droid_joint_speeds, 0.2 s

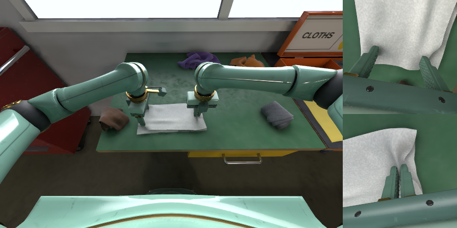R joints 89 32 -96 104 107 -97 102, 468 -114 818, 0 0 -100, 3 -100 0, 5. L joints 70 30 -71 108 109 -124 19, 455 116 827, 0 1 -100, -100 9 0, 74. Torso joints 259. Base. Head 0 57. Camera 169 0 1279, 54 0 -84, 0 -100 0

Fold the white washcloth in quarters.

[0.00, 0.00, 0.00, 0.00, 0.00, 0.00, 0.00, 0.96, 0.08, 0.04, -0.02, 0.04, 0.10, 0.00, 0.17, 0.43, 0.000, 0.000, 0.000, 0.00, 0.00, 0.00]
